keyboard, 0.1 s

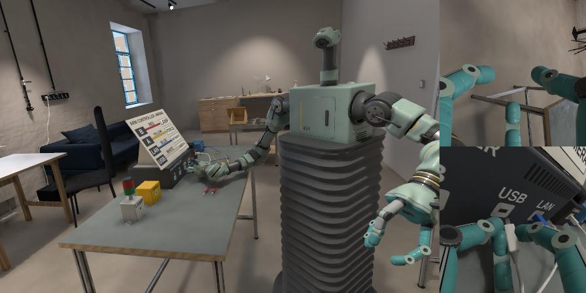R -216 500 1390, -65 12 75, 74 -9 66, 12, tips 0 -20 146, 6 7 144, -6 -12 139. L 297 358 430, -72 62 -31, -57 -79 -25, 46, tips 0 31 147, 26 -15 146, -27 -15 146. Base. Camera 546, -2 27 96, 100 9 0

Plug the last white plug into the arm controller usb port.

R> d2 s1 x12 middle 0 2 0
